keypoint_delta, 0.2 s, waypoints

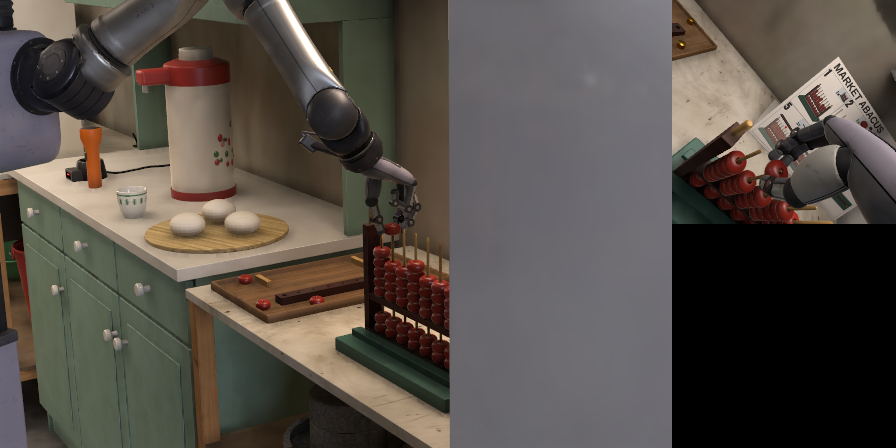R 69 419 1592, 0 100 0, 88 0 47, 16, tips 12 23 104, 20 50 105, 4 54 105, -8 36 47. Base. Camera 628, -1 25 97, 100 3 0

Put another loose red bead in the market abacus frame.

R500507500513500507487500493t499511497i500497499m501492497r500500500 B500500500
